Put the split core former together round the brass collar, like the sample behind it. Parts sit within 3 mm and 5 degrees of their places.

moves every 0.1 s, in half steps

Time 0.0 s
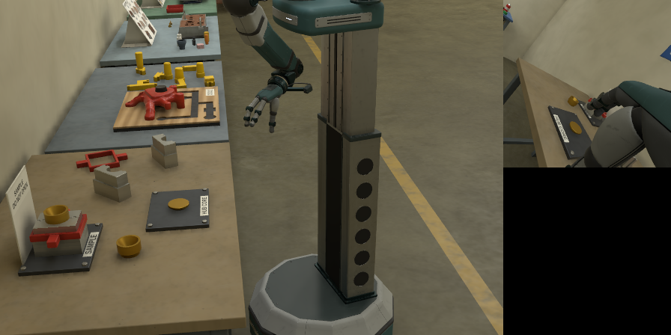C524 R499664690475588460446453430096t515488623i521606624m504606625e488568682

hold
B500500502
B500500506
B500500513
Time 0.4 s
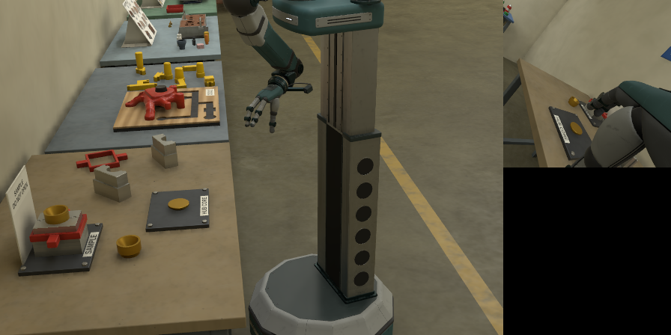C524 R499664690476588460447453429096t515488623i521606624m504606625e488568682

B500500521
B500500528
B500500534
B500500540
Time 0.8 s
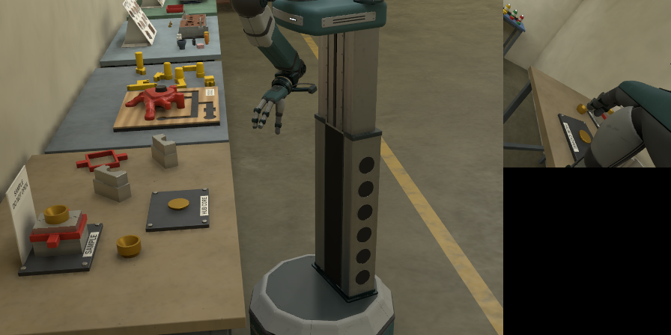C524 R505664686479588458453453425096t515488623i521606624m504606625e494568677

B500500547
R502500499 B500500552
B500500558
B500500563
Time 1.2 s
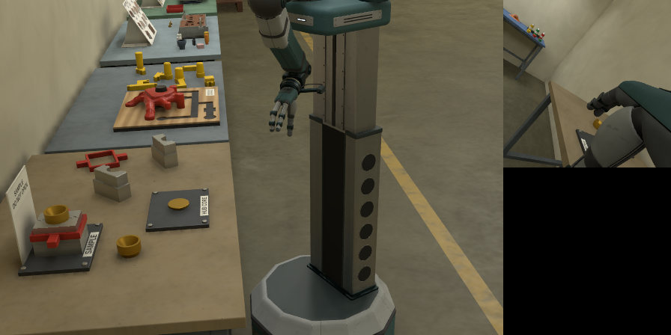C524 R516664679486588455465453419096t515488623i521606624m504606625e506568670

B500500568
B500500572
B500500577
B500500581
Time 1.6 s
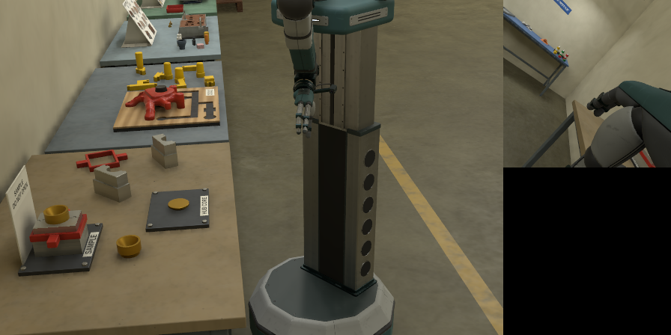C524 R533664674495588453482453413096t515488623i521606624m504606625e524568662

B500500583
B500500586
B500500588
B500500588
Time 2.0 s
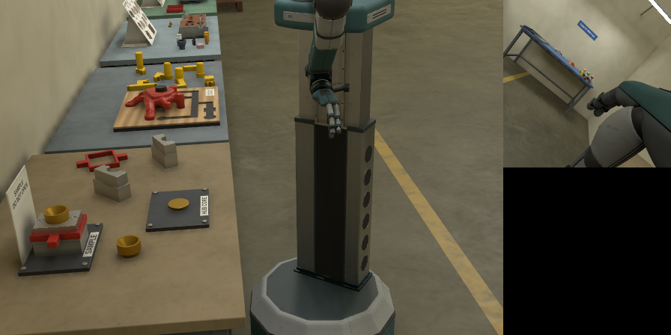C524 R553664672507588454504453412096t515488623i521606624m504606625e547568659

B500500590
B500500590
B500500591
R501500502 B500500590
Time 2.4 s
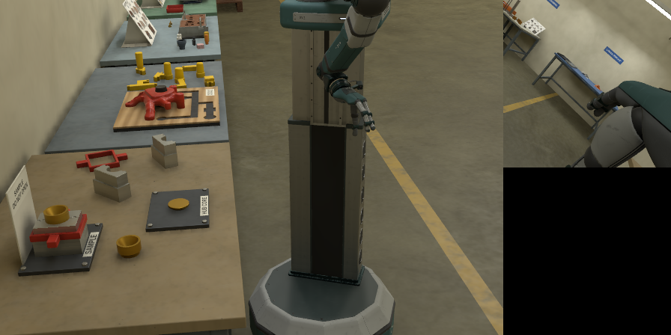C524 R574664675518588457526453416096t515488623i521606624m504606625e572568661

B500500589
R500500500500500500500 B500500586
B500500585
B500500582
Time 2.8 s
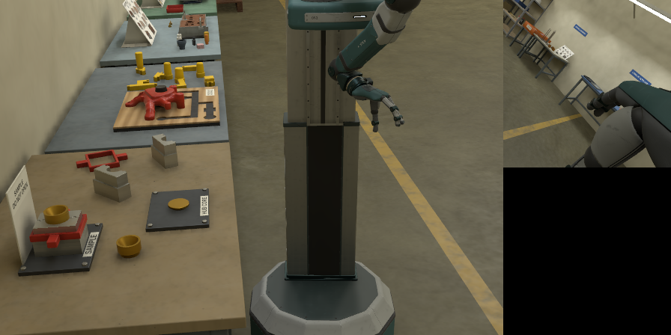C524 R593664684528588463546454424096t515488623i521606624m504606625e594568669

B500500579
B500500576
B500500571
B500500566
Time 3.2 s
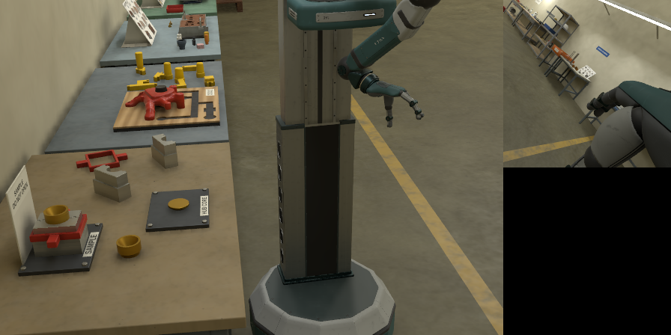C524 R607664694535588470561454436096t515488623i521606624m504606625e612568681

B500500561
B500500556
B500500551
B500500544
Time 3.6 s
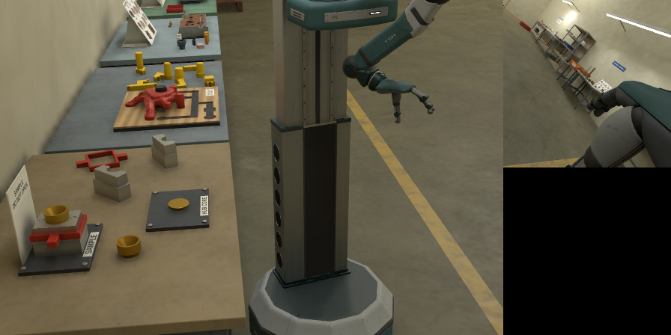C524 R616664704540588476570453446096t515488623i521606624m504606625e623568692

B500500538
B500500531
B500500525
B500500518
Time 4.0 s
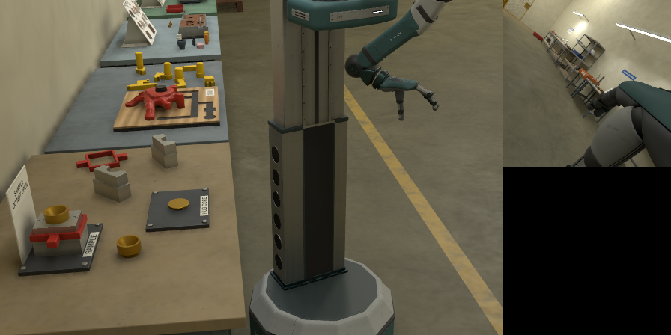C524 R620664710542588479575453452096t515488623i521606624m504606625e629568699

R499500498 B500500511
hold
B502500496
B505500488
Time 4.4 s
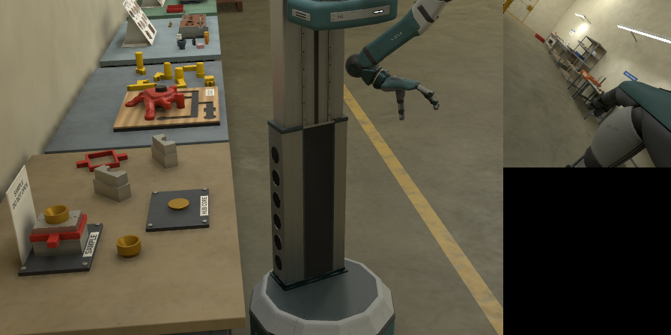C524 R621664710542588479575453453096t515488623i521606624m504606625e630568700

B508500480
B511500473
R499500498 B515500465
B519499458
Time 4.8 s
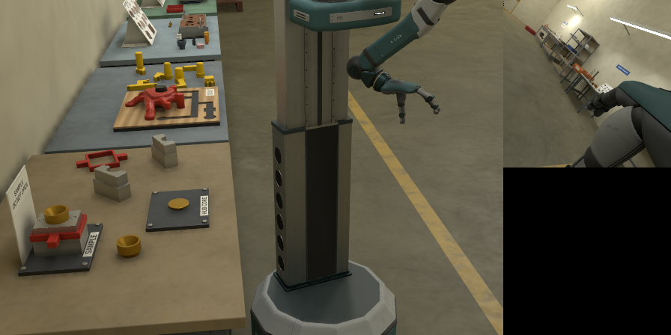C524 R619664699540588476571453447096t515488623i521606624m504606625e628568690

R499500498500500500500 B521499451
B524499445
R499500498 B526499440
B529498433
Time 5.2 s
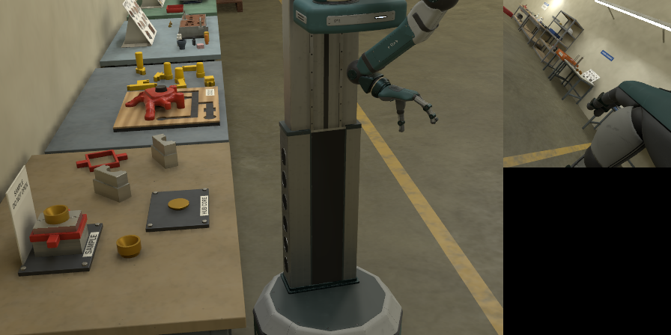C524 R612664680535588469561453436096t515488623i521606624m504606625e620568670

B531498428
B534498424
B535497421
B536497416
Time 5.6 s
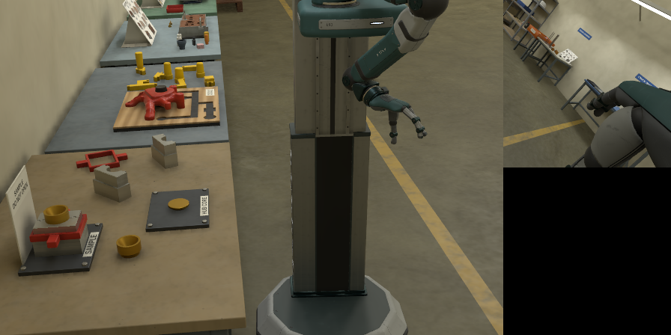C524 R598664655528588462546453424096t515488623i521606624m504606625e604568645

B537497415
B539497414
R497500500 B539497412
B539497411
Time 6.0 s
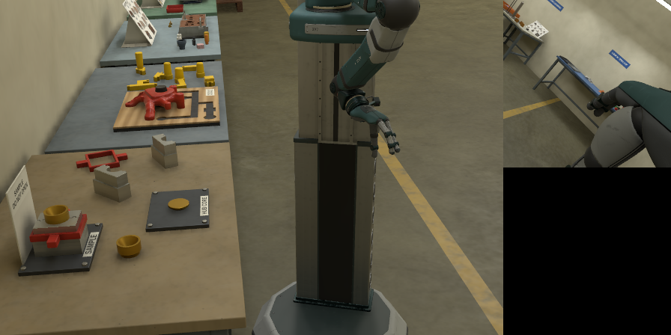C524 R576664631518588457525453415096t515488623i521606624m504606625e580568620

B539496411
R498498501 B539496412
B538497415
B537497418
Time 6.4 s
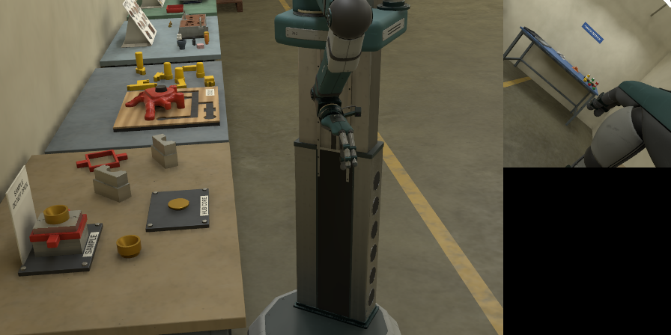C524 R549664613506588454504454412096t515488623i521606624m504606625e550568602

B535497419
B534497422
B533497426
B530497432
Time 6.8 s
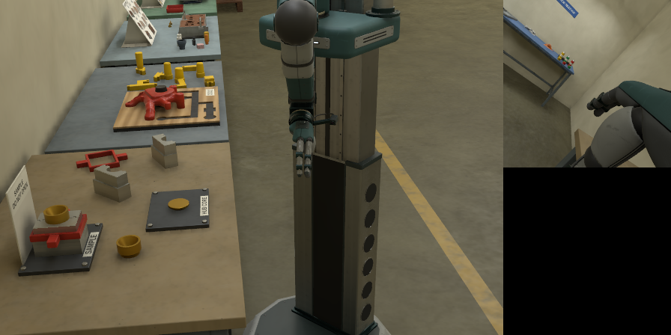C524 R522664604496588453484453413096t515488623i521606624m504606625e520568592

B528498437
B525498444
B523498449
B519498455
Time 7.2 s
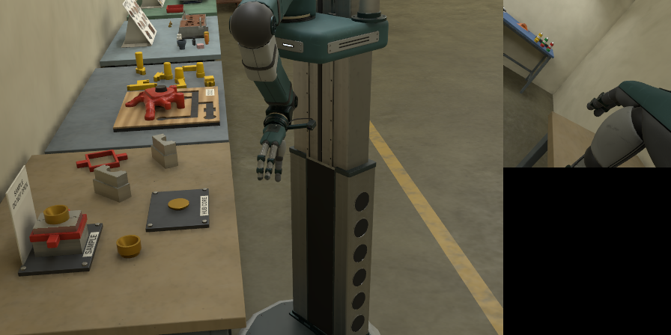C524 R502664601488588455470453417096t515488623i521606624m504606625e496568590

B517498463
R501500502 B513499470
B510499477
B506499484
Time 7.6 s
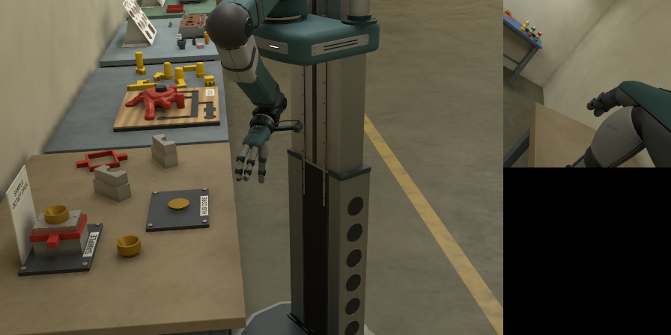C524 R491664601485588456464453419096t515488623i521606624m504606625e484568590

R503500500 B503499490
hold
hold
hold
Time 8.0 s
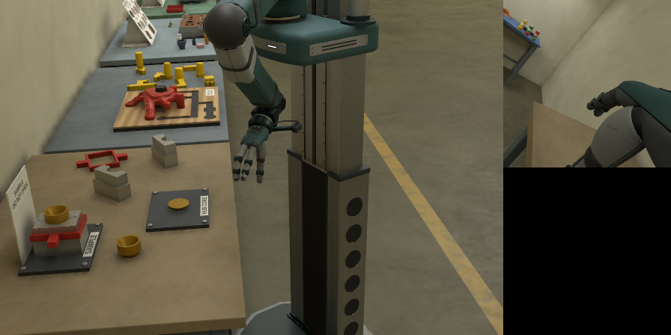C524 R491664601485588456463453420096t515488623i521606624m504606625e482568590

hold
hold
hold
B500500500
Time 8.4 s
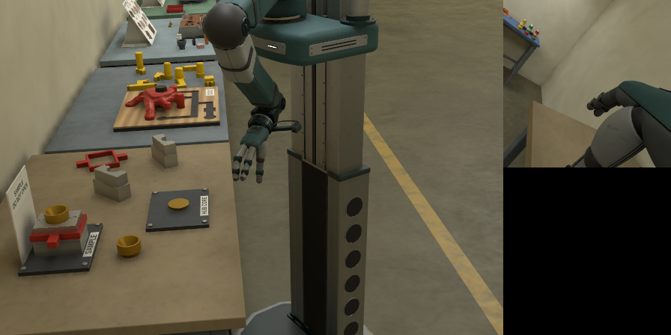C524 R491664601485588456463453420096t515488623i521606624m504606625e482568590

Rt509505502i500504498m500501500
Rt540530500i501512494m500511498
Rt559560485i504528483m500526493
Rt548584465i505536474m500535486
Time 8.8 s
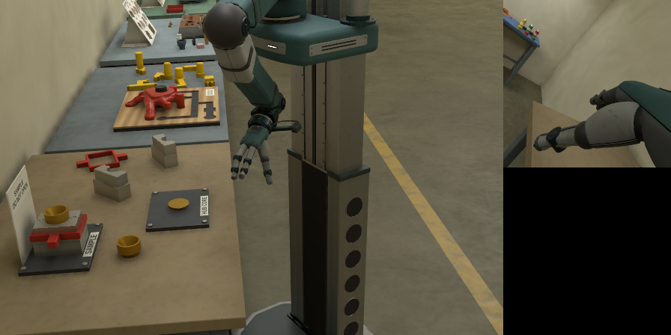C524 R490664601485588456463453420082t566526619i523622616m504625622e482568590

Rt507588452i505529476m500530483
Rt483562464i502514486m500518488
Rt483529482m500511490
Rt488509496i500497502m501504496
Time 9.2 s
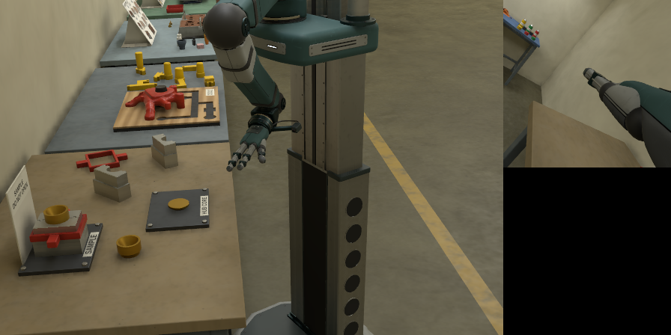C524 R490664601485588456463453420030t562600576i526640601m504651605e482568590

Rt497501500i499479511m501488507
Rt502497502i498457511m501462516
Rt503496503i497451502m500444508
Rt504495503i498464493m500452499
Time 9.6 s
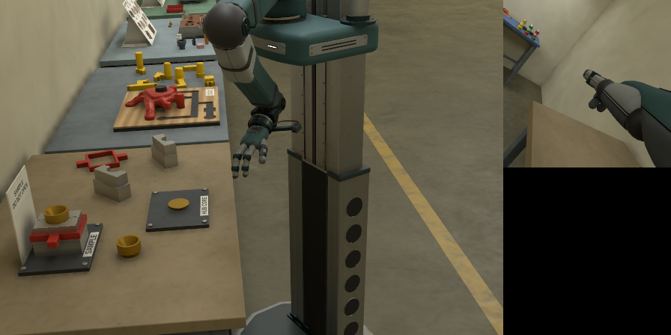C524 R491664601485588456463453420000t562598578i523592611m505603619e482568590

Rm500473494
Rt502498501i500493496m500490496
Ri500497498m500495497
R498500501i500492496m500489494
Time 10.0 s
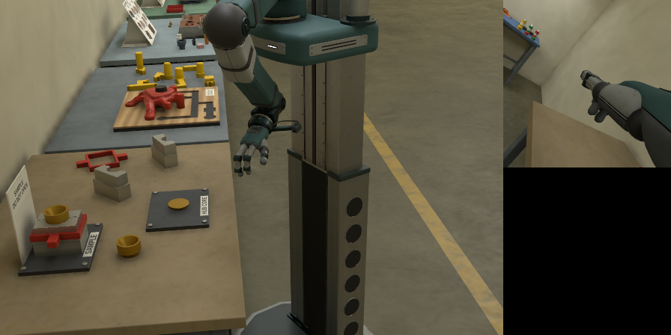C524 R491664601485588456463453420000t564596579i523581605m505585612e482568590

R464500499510510503500i500493495m500492494
R415498495522522504500t499501500i500493495m500492495
R378498499532528504500t497501500i500494497m500493497
R367498507536528501500t495502499i500493496m500492496
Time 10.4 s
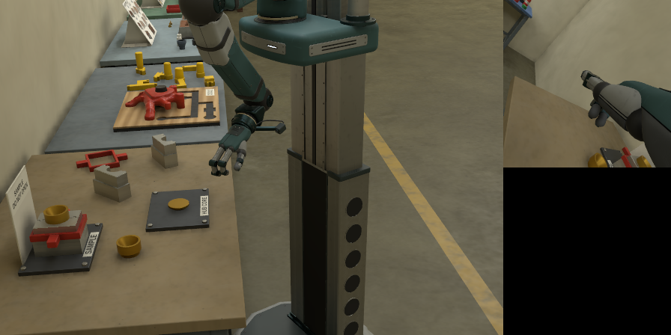C524 R473664601478594473452466419000t562597579i523571600m505574606e469555596

R370498518538524497500i500493496m500492495
R372500528538522495500t499501500i500497499m500497498
R373502540539520492500t504498501
R376504550536516489500
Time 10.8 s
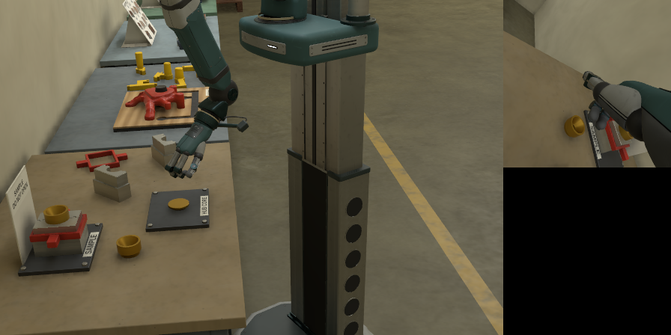C524 R447665608480598502439489422000t562597579i523567598m505569603e453534612

R380504560537514486500
R387504569534514483500t502499500
R419502556524510485500
R461502531
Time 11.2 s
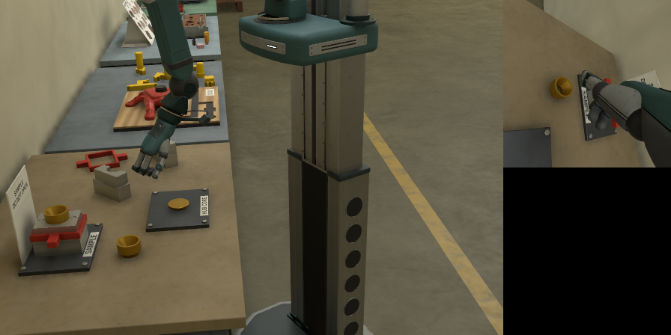C524 R429666620491597522433511426000t564596580i523567598m505569603e445523628

hold
hold
Rt502498501
Rt503492504
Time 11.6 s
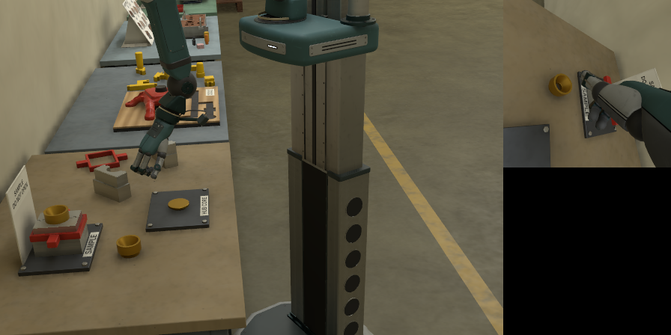C524 R429666621491597522433511427000t565595580i523567598m505569603e444523629

Rt502493503
Rt513485506
Rt524474506
Rt523473506
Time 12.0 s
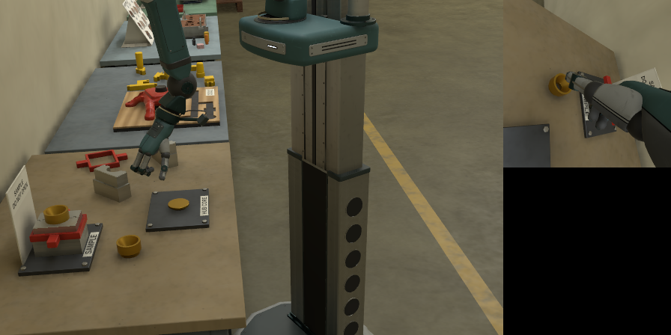C524 R429666621491597522433511427000t583574587i523567598m505569603e444523630

Rt518471504
Rt510475504
Rt506477504
Rt504477504
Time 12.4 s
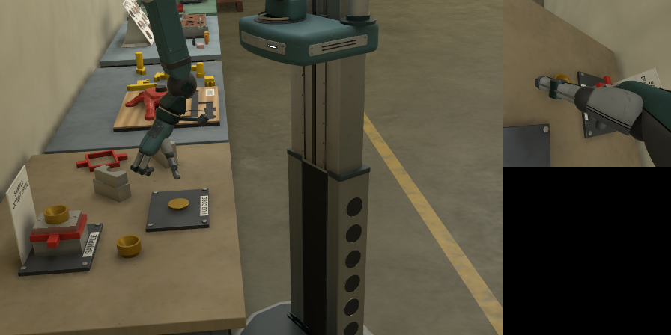C524 R429666621491597522433511427009t596544593i523567598m505569603e444523630

Rt501477504
Rt499477504
R495500506502500499500t496478504
R464508536511504492500t496478503
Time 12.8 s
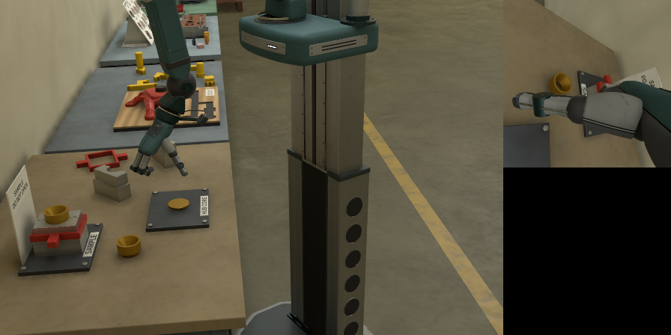C524 R428666622492597524433512427037t595517598i523567598m505569603e444523630

R429518569520508483500t495477501
R410524590522510476500t495479500
R406524598522508472500t492485503
R407522597519506471500t491491505
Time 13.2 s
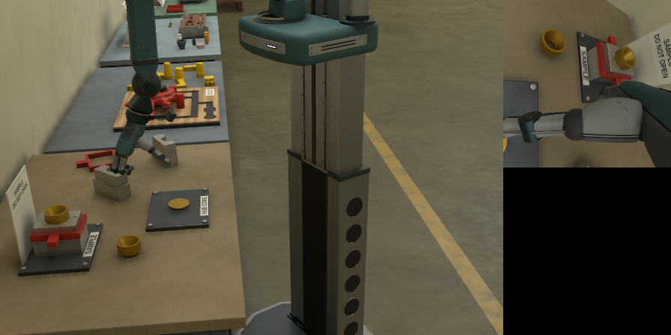C524 R411671640510592538433534434060t587493601i523567598m505569603e437525644

R407522597516502471500t489495507
R407524600513500471500t488496508
R405524601510500470500t487497507
R408524599508498470500t487498507
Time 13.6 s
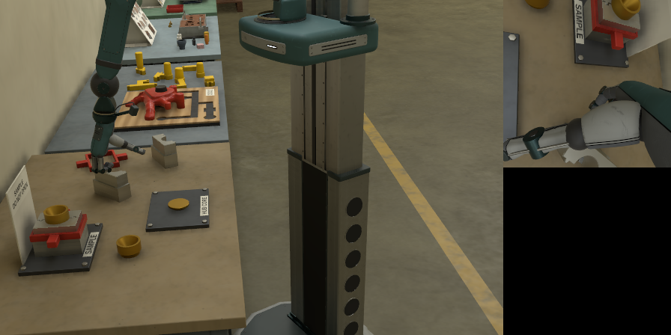C524 R393676660529584545442553438065t572488610i523567598m505569603e431535659

R415522591503496470500t486498507
R446514559501498482500t485498506
Rt486499505
R497498500t486499504
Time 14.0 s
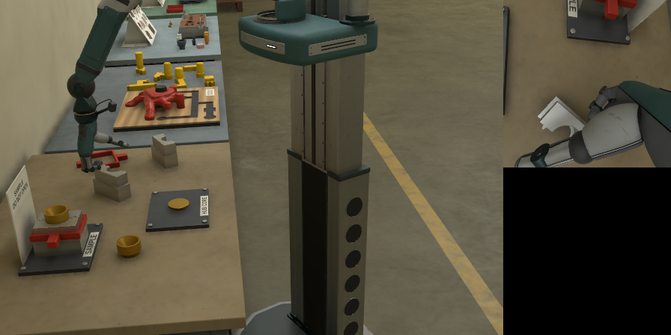C524 R384678671538580547450560438066t554487617i523567598m505569603e429548667

Rt485499504
Rt484499504
R498500501t483500503
R498500501t484501502
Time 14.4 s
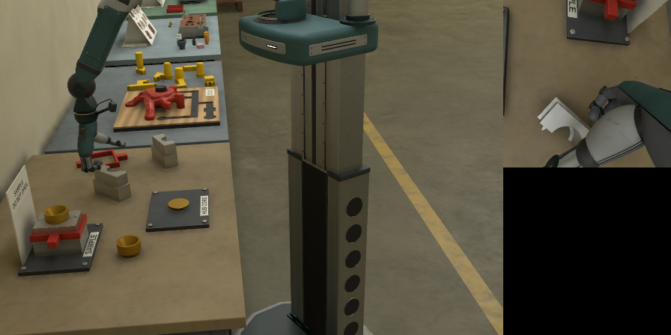C524 R384678670538580547449560438068t534486622i523567598m505569603e429548667

Rt484502502
R500500500t484502501
hold
hold
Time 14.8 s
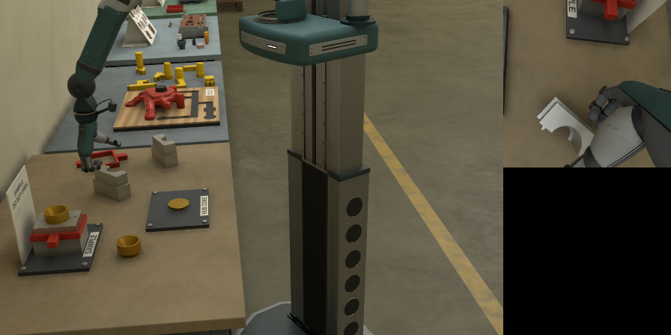C524 R384678670538580547449560438065t516488623i523567598m505569603e429548667

R501520502
R502542503
R501550504
R500544503
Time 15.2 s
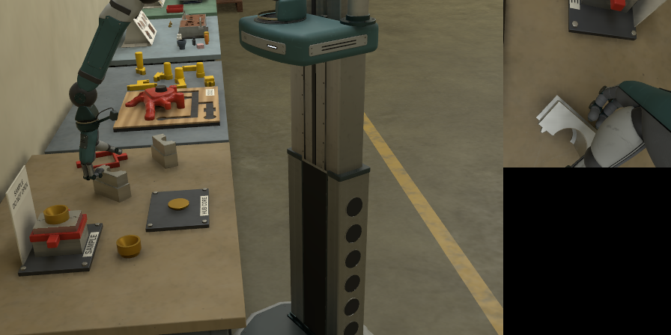C524 R384686671538580547449560438065t515488623i523567598m505569603e428554667

R501538502
R504534502
R504524505
R505514506
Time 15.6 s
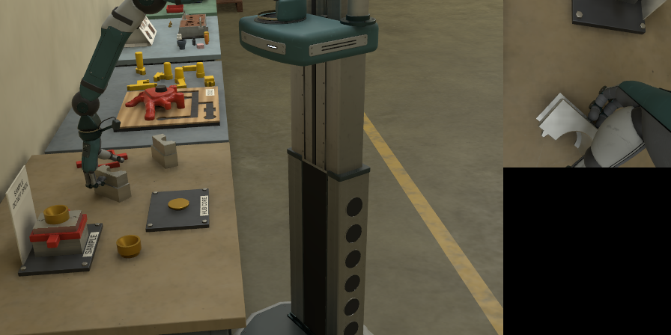C524 R384692672538580547449560438065t515488623i523567598m505569603e429561668

R504504505
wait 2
R501500502
Rt500510501
Rt498516502
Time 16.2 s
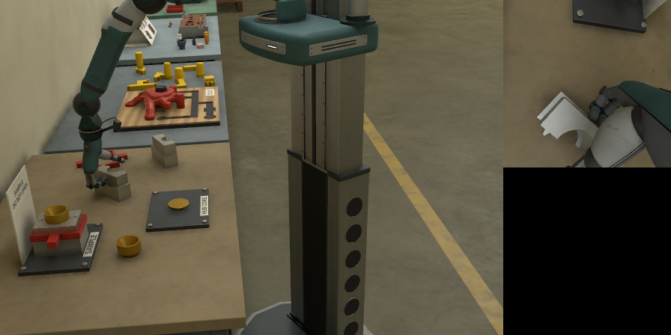C524 R385692672538580547449560438063t515490624i523567598m505570603e429561668

Rt498531503
Rt498531501
Rt501534496
Rt504534492
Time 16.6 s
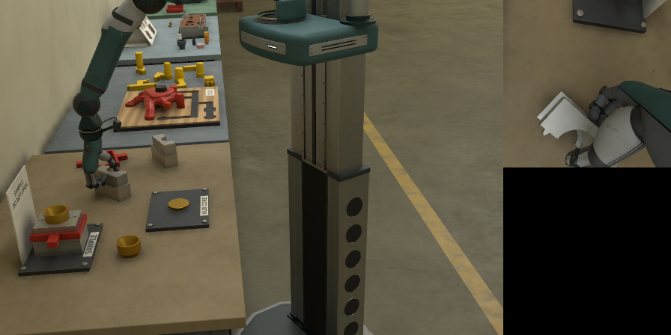C524 R385692672538580547449560438028t513526626i523567598m505570603e429561668

Rt506532488
Rt507529484
Rt506527481
Rt506526480
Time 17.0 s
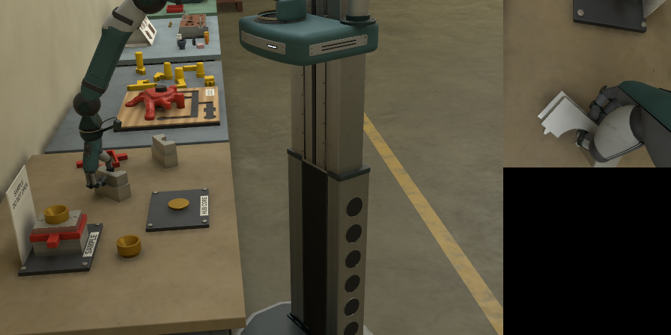C524 R385692672538580547449560438005t518550618i523568597m505571602e429561668

Rt506526479
Rt506525480
hold
R500494500
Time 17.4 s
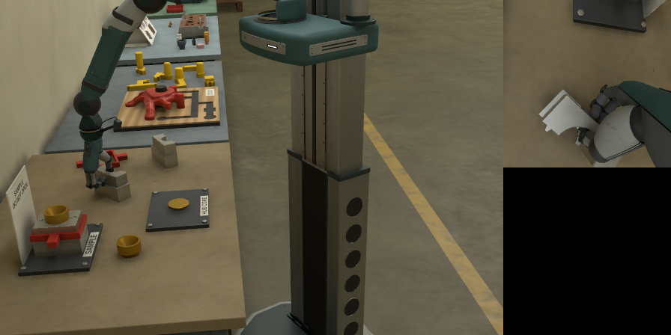C524 R385692672538580547449560438005t518551617i523570597m505573602e429561668

R500462497499498498500t505524481
R510430490500496500500
R542426462500484500500
R579446432500470500500
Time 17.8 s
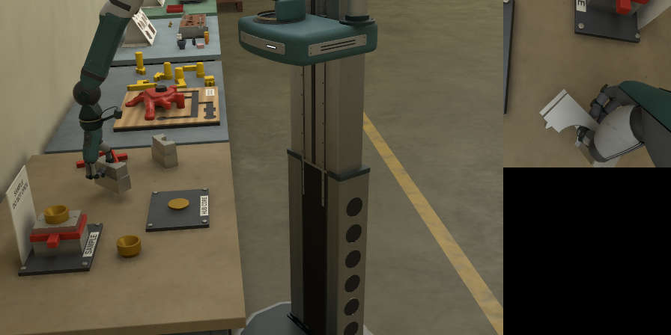C524 R388682670535580548452560436006t519551617i523571598m505573602e429549666

R603472413500460497500
R607488410502458499500
R611496412500456500500
R610496413500452500500
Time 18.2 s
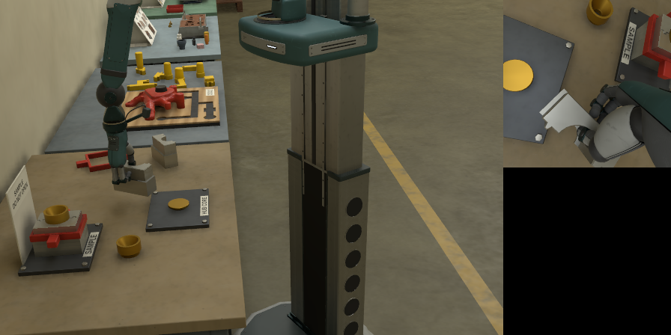C524 R409679652520580557473560425006t519552617i523571598m505573603e432537651

R611496412502450499500
R611500412502448499500
R608512414500448500500
R601520422500452500500
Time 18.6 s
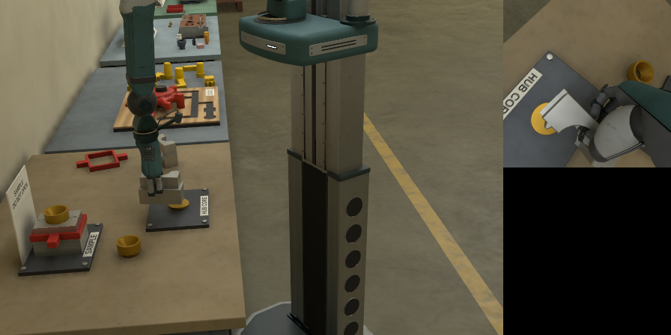C524 R430680634498580560502560420006t519552617i523571598m505574603e439534632

R566516452502468499500
R526506481
hold
hold
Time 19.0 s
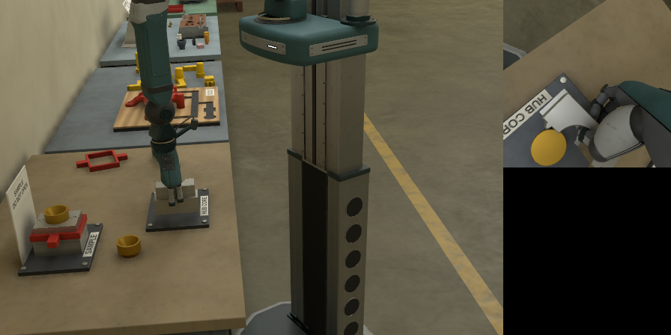C524 R438683628490580559513560421006t519552617i523571598m505574603e443536624

R498512504500504500500
R499526506500506500500
R500530507500506500500
R498522504
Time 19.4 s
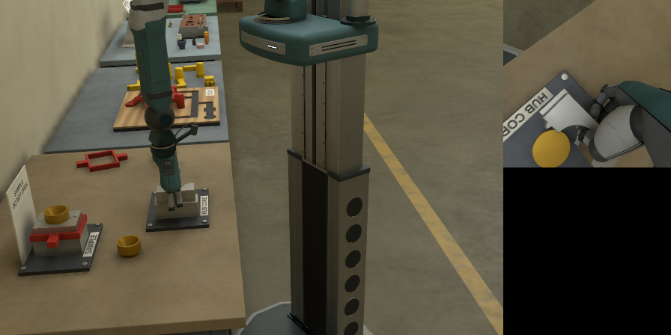C524 R438687629492580560511560421006t519552617i523571598m505574603e442540624

hold
hold
hold
hold
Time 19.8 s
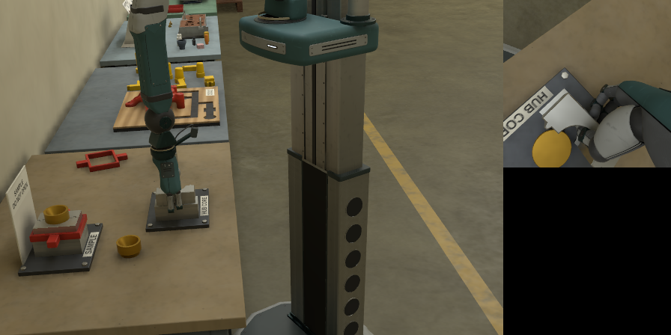C524 R438688629492580560510560421006t519551617i523571597m505573602e441541625

R500502500t501506495i500499500m500499500
Rt501483503
Rt505472507
Rt508466508
